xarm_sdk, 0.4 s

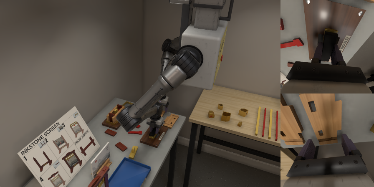R 267 -182 39, 0 -1 -100, 100 1 0, 78. L 224 68 49, 0 0 -100, -100 6 0, 27. Base. Camera -161 1259 1114, 32 -78 -53, -93 -38 0
right.set_servo_cartesian([266.9, -182.2, 39.2, -179.9, 0.3, 90.8])
right.set_gripper_position(705)
left.set_servo_cartesian([224.3, 67.7, 48.8, -179.9, 0.1, -93.6])
left.set_gripper_position(246)
base.move(0.0, 0.0, 0.0)

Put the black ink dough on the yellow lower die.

left.set_servo_cartesian([224.4, 67.7, 43.7, -179.9, 0.1, -93.1])
left.set_gripper_position(207)
base.move(-0.1, 0.1, 0.0)
